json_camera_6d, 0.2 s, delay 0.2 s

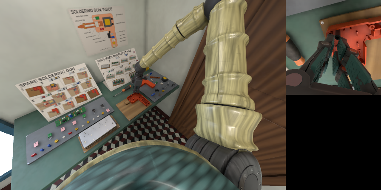R -65 -38 845, -21 70 69, 20 72 -67, 9. Base. Head -27 47. Camera 1454, 0 -68 -73
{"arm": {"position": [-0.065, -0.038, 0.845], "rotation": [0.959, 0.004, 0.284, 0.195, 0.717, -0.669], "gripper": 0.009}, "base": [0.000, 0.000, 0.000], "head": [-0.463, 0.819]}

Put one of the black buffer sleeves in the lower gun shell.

{"arm": {"position": [-0.065, -0.031, 0.853], "rotation": [0.959, 0.005, 0.284, 0.194, 0.718, -0.668], "gripper": 0.006}, "base": [0.000, 0.000, 0.000], "head": [-0.460, 0.818]}
